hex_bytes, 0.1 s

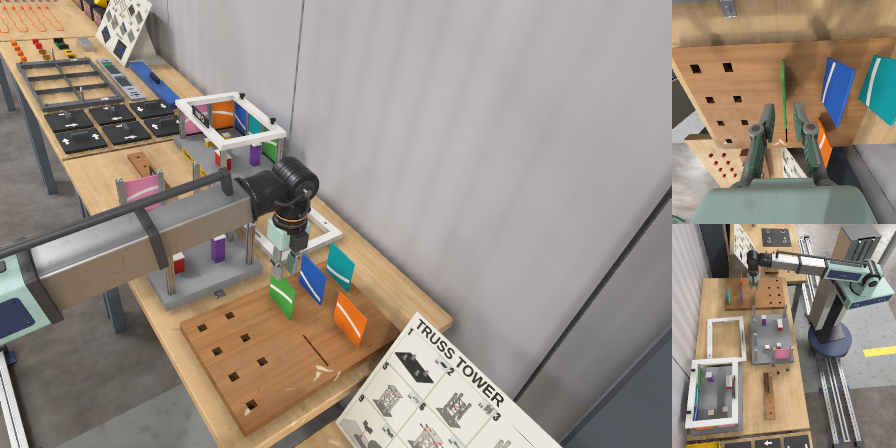R -8 682 695, 0 100 0, 79 0 62, 24. Base. Camera 805, 9 61 78, 99 -15 0

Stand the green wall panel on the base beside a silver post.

800800841800800800BFF800800800
